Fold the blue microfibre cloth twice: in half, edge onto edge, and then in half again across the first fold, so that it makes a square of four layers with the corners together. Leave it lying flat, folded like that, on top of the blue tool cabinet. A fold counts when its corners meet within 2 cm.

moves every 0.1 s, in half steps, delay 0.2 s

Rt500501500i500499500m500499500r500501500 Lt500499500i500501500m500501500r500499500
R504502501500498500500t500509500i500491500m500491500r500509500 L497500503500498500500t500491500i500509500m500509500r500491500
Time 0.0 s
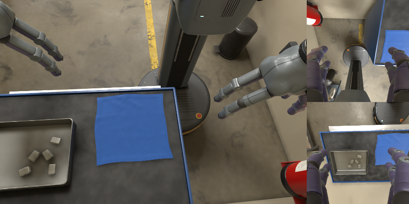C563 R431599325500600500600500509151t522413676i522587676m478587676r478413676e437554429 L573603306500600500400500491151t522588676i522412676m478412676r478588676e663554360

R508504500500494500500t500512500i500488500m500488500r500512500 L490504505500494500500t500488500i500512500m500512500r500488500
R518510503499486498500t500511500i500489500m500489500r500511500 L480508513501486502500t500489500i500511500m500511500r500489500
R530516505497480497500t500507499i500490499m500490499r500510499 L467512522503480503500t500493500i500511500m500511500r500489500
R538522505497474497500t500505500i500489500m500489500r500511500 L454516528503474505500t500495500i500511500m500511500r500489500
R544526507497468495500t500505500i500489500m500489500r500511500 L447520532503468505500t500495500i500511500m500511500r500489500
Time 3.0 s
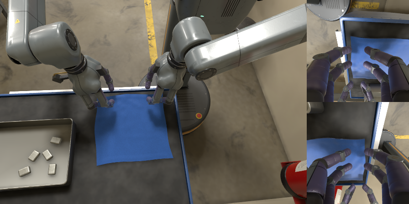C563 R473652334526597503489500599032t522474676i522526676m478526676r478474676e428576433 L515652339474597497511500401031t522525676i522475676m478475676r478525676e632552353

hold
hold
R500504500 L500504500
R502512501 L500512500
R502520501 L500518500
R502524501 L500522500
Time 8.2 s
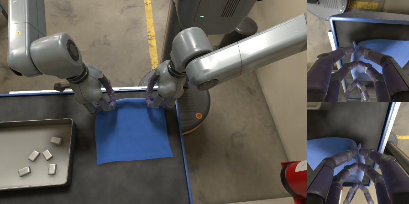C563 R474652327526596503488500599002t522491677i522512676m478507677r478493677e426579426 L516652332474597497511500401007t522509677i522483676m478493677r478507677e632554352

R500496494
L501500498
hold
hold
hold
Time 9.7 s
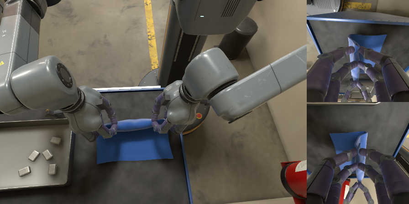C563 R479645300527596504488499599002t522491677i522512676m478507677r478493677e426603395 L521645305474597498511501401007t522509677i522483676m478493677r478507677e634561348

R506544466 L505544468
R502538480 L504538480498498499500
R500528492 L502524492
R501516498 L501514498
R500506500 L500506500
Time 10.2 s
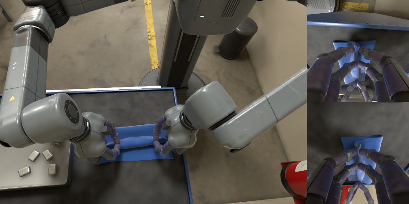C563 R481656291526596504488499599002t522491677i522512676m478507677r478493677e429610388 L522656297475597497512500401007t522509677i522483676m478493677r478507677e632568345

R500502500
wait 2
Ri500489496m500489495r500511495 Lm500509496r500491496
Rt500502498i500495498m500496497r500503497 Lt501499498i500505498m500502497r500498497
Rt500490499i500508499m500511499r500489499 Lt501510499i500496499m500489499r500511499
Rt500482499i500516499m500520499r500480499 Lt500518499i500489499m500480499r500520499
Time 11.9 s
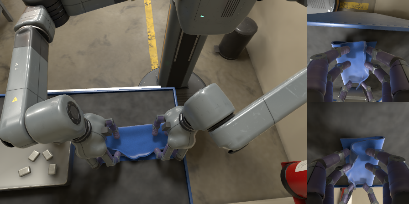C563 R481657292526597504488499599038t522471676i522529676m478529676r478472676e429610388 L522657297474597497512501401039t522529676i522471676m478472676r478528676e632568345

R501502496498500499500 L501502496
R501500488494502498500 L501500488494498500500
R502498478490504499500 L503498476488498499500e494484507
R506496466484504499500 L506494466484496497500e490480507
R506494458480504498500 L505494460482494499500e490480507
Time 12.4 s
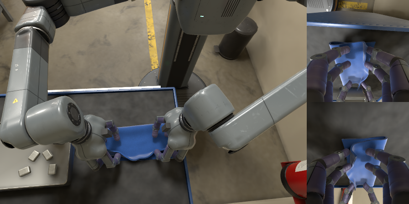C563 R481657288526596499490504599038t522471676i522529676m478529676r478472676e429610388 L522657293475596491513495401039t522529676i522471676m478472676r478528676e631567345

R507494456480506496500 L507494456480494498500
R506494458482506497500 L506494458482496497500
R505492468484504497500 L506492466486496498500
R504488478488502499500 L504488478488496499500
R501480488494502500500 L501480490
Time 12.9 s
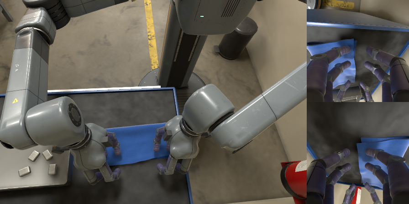C563 R482655277528594482494520598038t522471676i522529676m478529676r478472676e429611387 L524655282477594476518479404039t522529676i522471676m478472676r478528676e628563347

R501472496 L500472500
R501476502502508501500 L503470503
R501484504504516499500 L506470508502502501500
R499482504508524500500e501492496 L512466516504502501500
R498480506511530499500 L522462523506500500500
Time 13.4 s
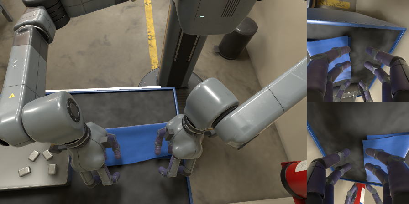C563 R482650276527594480500520598038t522471676i522529676m478529676r478472676e429610387 L524649282477594474518478404039t522529676i522471676m478472676r478528676e629560349

R499478510511534499500 L529462529506500500500
R497480512513534500500 L534468533506502502500
R494480513513534500500 L536472533506502502500
R492484514513534500500 L538476534506502500500
R489486516513534500500 L538480534506502500500
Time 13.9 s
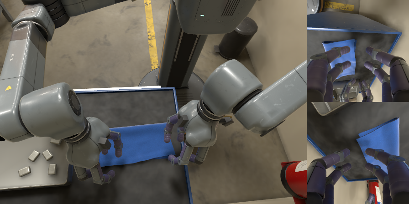C563 R481645279522596483531509595038t522471676i522529676m478529676r478472676e430608386 L532639290476595479517482403039t522529676i522471676m478472676r478528676e640554352

R489490518513534500500 L538482534506502500500
R489494518513534500500 L540482535506502500500
R489496518513534500500 L542484535506502500500
R489500518513534500500 L542484535506502500500
R489504518513534500500 L540486535506502500500
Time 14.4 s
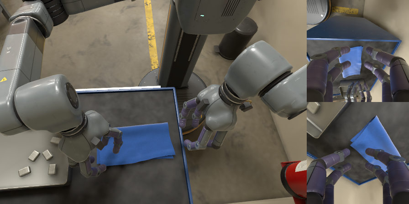C563 R478642284518598488563498578038t522471676i522529676m478529676r478472676e429607387 L544634300476596484515488402039t522529676i522471676m478472676r478528676e653551357

R487506517513532500500 L539486536506502500500
R487510517513532500500 L541488537508500500500
R489512516513534500500 L542488535508500500500
R490514512511534499500 L542488535506502500500e540498528
R491516510511534499500 L542490535506502500500e539498530
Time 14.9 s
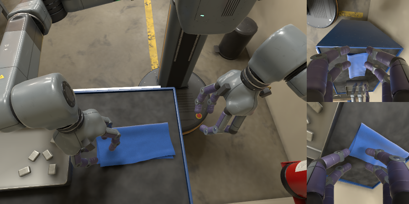C563 R474645288516599494583490555038t522471676i522529676m478529676r478472676e428606389 L554631309475596489515493401039t522529676i522471676m478472676r478528676e665551363

R491520510513534500500 L542490535506502500500
R494520507513534500500 L542490535506502500500
R497522503513532500500 L540492533506502500500
R499520502511528499500 L535492529506502500500
R499516502508522500500 L527494522
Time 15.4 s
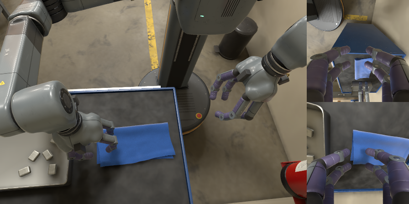C563 R472650290516599500596484525038t522471676i522529676m478529676r478472676e428607389 L566628319474596494513497401039t522529676i522471676m478472676r478528676e677552371

R499510502504514499500 L518496516
R500506500502508501500 L510498509502500499500
R498502499502504501500 L505500504
hold
L500500500
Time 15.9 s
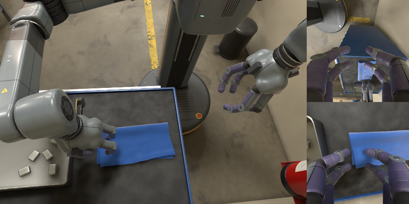C563 R472653291516599502598483511038t522471676i522529676m478529676r478472676e429608388 L571627323474597496512500401039t522529676i522471676m478472676r478528676e681553374

hold
hold
hold
R502508499
R502518499498498499500
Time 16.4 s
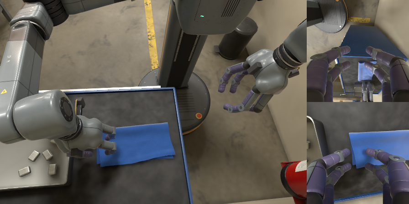C563 R472653291517599502598483511038t522471676i522529676m478529676r478472676e429608388 L571627323475597497512500401039t522529676i522471676m478472676r478528676e681553374

R502526499
R500526500
R500526500
R501520498500498500500
R501516498
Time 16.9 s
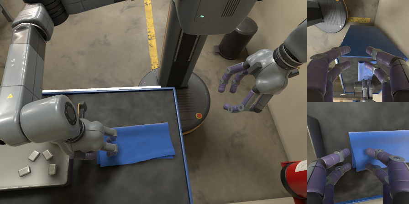C563 R473659290517599502598483512038t522471676i522529676m478529676r478472676e428609389 L571627323475597497512500401039t522529676i522471676m478472676r478528676e681553374

R502512501
R501508502
R502508501
Rt501500500
R502508501r500499500
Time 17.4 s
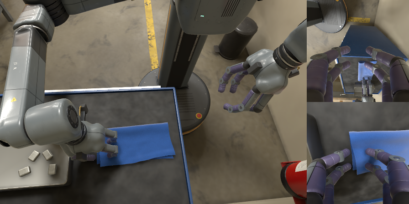C563 R473661290516599502598484513038t522472676i522529676m478529676r478472676e429609389 L571627323475597497512500401039t522529676i522471676m478472676r478528676e681553374

hold
Rt500499501
Rt500503501i500497500m500496500r500503500
R503508503i500496500m500495500r500504500
R508508502t500504500i500496500m500495500
R510506503t500505500i500496500m500495500r500504500
R510506501i500496500m500495500r500504500
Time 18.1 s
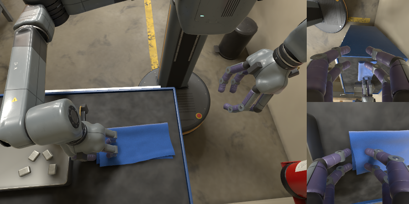C563 R473661290516599502598484513032t522475676i522526676m478525676r478475676e429609389 L571627323475597497512500401039t522529676i522471676m478472676r478528676e681553374

R508506500t500504500i500496500m500495500r500504500
R508506502t500504500i500496500m500495500r500504500
R510506503i500496500m500495500r500504500
R510506503t500504500i500496500m500495500r500504500
R508506502t500504500i500496500m500495500r500504500
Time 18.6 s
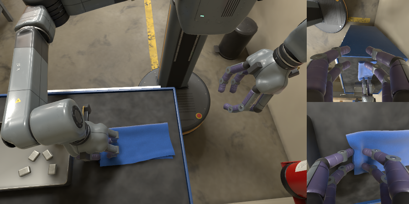C563 R475662290516599502598484513018t522482675i522519675m478517676r478481676e429610388 L571627323475597497512500401039t522529676i522471676m478472676r478528676e681553374

R508506502i500496500m500495500r500504500
R506506502t500504500i500496500m500495500r500504500
Ri500496500m500495500r500505500
Rt500504501i500496501m500495500r500505500
Rt500504501m500495500r500506500
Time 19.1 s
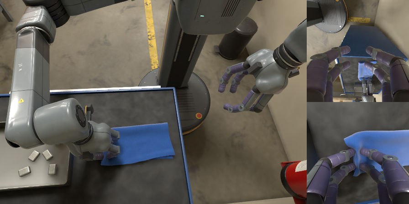C563 R476662291517599502598483513009t522486676i522514675m478512676r478484676e429610388 L571627323475597497512500401039t522529676i522471676m478472676r478528676e681553374

Rt500505500i500495500m500499500r500507499
Rt500507499i500493499r500508498
Rt500507499r500504498
Rt500505498i500493497m500493497r500508497
R500500500t500508496i500488495m500487495r500513495
R502496501499500502500
R506490502498500506500
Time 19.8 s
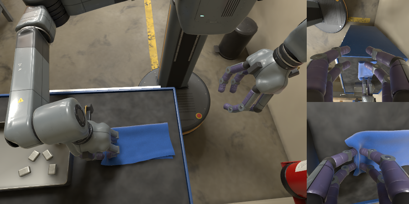C563 R476661291517599502598483513003t522491677i522513677m478511676r478487677e429610388 L571627323475597497512500401039t522529676i522471676m478472676r478528676e681553374

R516470503499500510500
R526452503500500515500
R538448505499500518500
R544456505497500516500
R536470504499500512500
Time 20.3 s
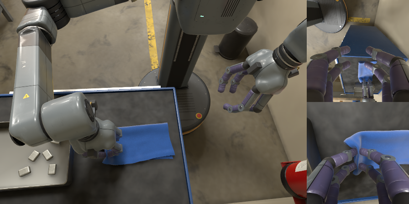C563 R480654291508600501599492513003t522491677i522512677m478509676r478487677e431611383 L571627323475597497512500401039t522529676i522471676m478472676r478528676e681553374

R522482504500500508500 L500500500
R510492503
hold
Rm500490497
hold
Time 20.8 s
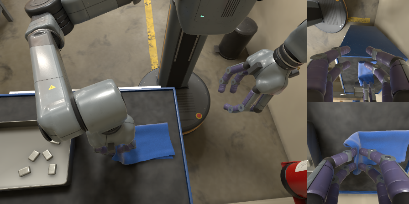C563 R487648292500600500599500513002t522491677i522512677m478509676r478487677e433612379 L571627323475597497512500401039t522529676i522471676m478472676r478528676e681553374

R502500501
R510496501
R520488502
R540482505
R562482508
R573488507e521500464
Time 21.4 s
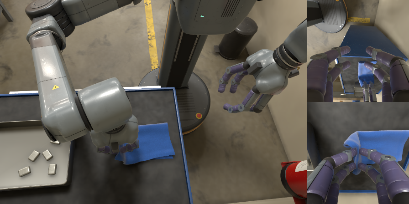C563 R493645293500600500599500513002t522491677i522512677m478509676r478487677e435613376 L571627323475597497512500401039t522529676i522471676m478472676r478528676e681553374

R572498509e520496466
R571508508e522506469
R568520509e521504471
R560528507e514498479
R550534506
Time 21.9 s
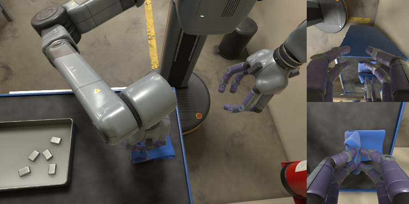C563 R511646295500600500599500513002t522491677i522512677m478509676r478487677e441613367 L571627323475597497512500401039t522529676i522471676m478472676r478528676e681553374

R536534506
R524532505
R514522502
R508514502
hold
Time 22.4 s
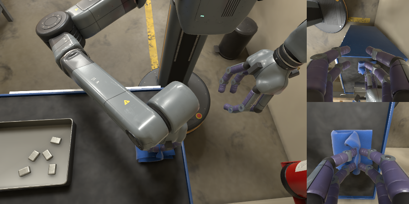C563 R520655296500600500599500513002t522491677i522512677m478509676r478487677e443616364 L571627323475597497512500401039t522529676i522471676m478472676r478528676e681553374

hold
hold
Rt500505498i500492497m500493497r500510496
Rt500494499i500502499m500505499r500499498
Rt500483499i500514499m500517499r500487498
Rt500480500i500518500m500521500r500483499
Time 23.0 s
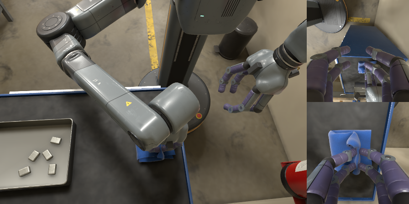C563 R520655296500600500599500513004t522489676i522513676m478510676r478486677e443616364 L571627323475597497512500401039t522529676i522471676m478472676r478528676e681553374

Rt500483500m500518500r500484500
Rt500493500i500508500m500509500r500492500
Rt500499500m500503500
R500500500
hold
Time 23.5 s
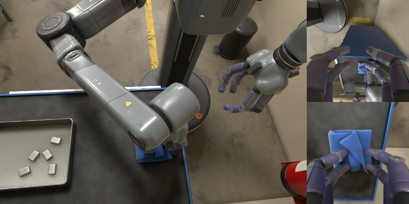C563 R520655296500600500599500513042t522469676i522531676m478531676r478469676e443616364 L571627323475597497512500401039t522529676i522471676m478472676r478528676e681553374

R498500499
R496500499499500502500
R496498499
hold
R502498501
R508498502501500496500
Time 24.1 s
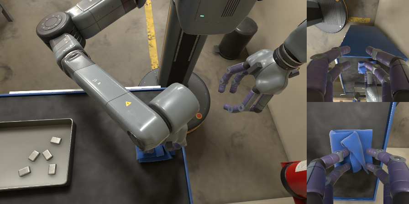C563 R520655295499600500599501513042t522469676i522531676m478531676r478469676e443616364 L571627323475597497512500401039t522529676i522471676m478472676r478528676e681553374

R515498504502500492500
R524498505501500488500
R532496503502500486500
R538494505503500484500
R538496505503500482500
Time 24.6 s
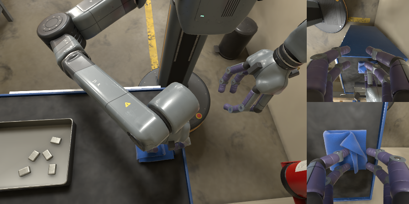C563 R525655296507600501599493513042t522469676i522531676m478531676r478469676e444617364 L571627323475597497512500401039t522529676i522471676m478472676r478528676e681553374

R534494506503500484500
R524492505501500488500
R513484504500500492500
R506476502
R495470503499500502500
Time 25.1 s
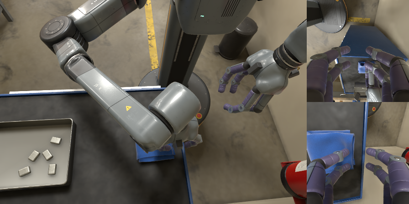C563 R533652298519598503597480513042t522469676i522531676m478531676r478469676e445619363 L571627323475597497512500401039t522529676i522471676m478472676r478528676e681553374

R479468506499500510500
R458476517497500516500
R434488527498500522500
R431498528497500524500
R453508518497500518500
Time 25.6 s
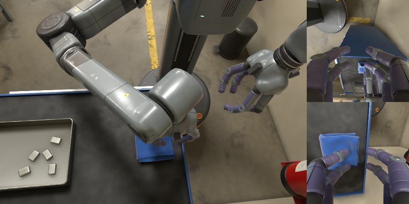C563 R524646301509600501599491513042t522469676i522531676m478531676r478469676e442614365 L571627323474597497512500401039t522529676i522471676m478472676r478528676e681553374

R477510508499500510500
R493506502
R500502500
hold
hold
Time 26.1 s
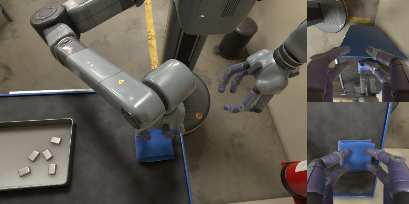C563 R517647303500600500599500513042t522469676i522531676m478531676r478469676e439613368 L571627323475597497512500401039t522529676i522471676m478472676r478528676e681553374

R499512502
R500526500
R500536500
R500538500
R499534502
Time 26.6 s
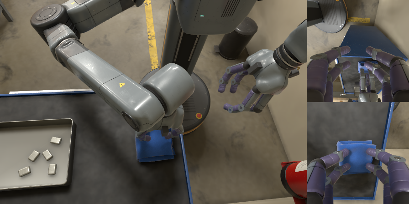C563 R517653303500600500599500513042t522469676i522531676m478531676r478469676e439614369 L571627323475597497512500401039t522529676i522471676m478472676r478528676e681553374

R500526500
R500516500
R500508500
hold
R500502500
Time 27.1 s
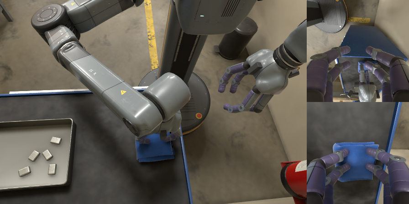C563 R517658304500600500599500513042t522469676i522531676m478531676r478469676e438615371 L571627323475597497512500401039t522529676i522471676m478472676r478528676e681553374

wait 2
R500488500t500496499i500505500m500504500r500496500
R499472502t500489499i500511500m500510500r500489500
R496444505t500490500i500511500r500490500
R494420513t500495500i500505500m500505500r500495500
R489414522
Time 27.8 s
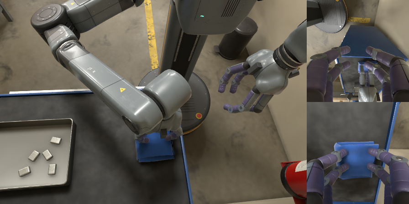C563 R517652304500600500599500513060t522460675i522539676m478538676r478461676e438614370 L571627323475597497512500401039t522529676i522471676m478472676r478528676e681553374

R483418530t500501500i500499500e486462511
R475426543e481454524
R473434550e475468534
R473452550e479476536
R475468543
